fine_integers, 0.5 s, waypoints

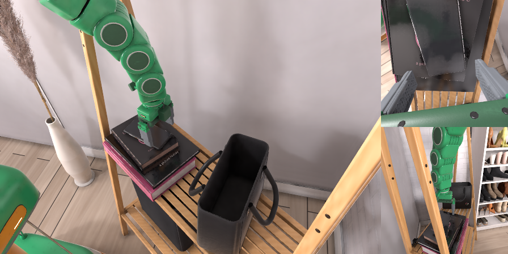R 435 433 146, 0 -1 -100, 34 94 -1, 94. Camera 712 -117 835, -20 63 -75, 97 25 -5
43533,43295,14594,-5425,-30918,113,9400

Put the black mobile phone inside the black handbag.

43550,43296,10948,-5380,-30914,-16,8900
